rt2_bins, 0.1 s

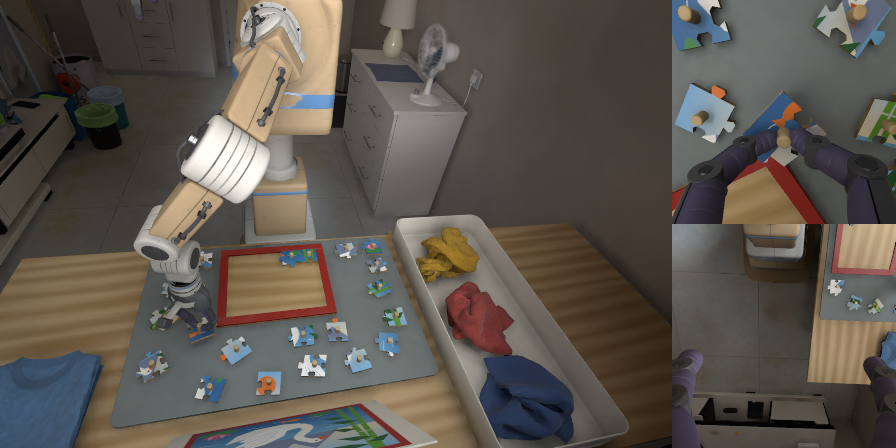R 279 54 616, 0 0 -100, 0 100 0, 126, tips 0 -74 146, 0 74 147. L 218 516 79, 0 0 -100, 89 -45 0, 7, tips 0 12 146, 0 -11 146. Base. Camera 59 970 805, -21 -71 -68, -98 19 10

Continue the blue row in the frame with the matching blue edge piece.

0 128 128 128 128 128 128 0 128 128 128 128 128 128 124 123 128 128 128 143 255 128 128 128 128 128 128 128 128 128
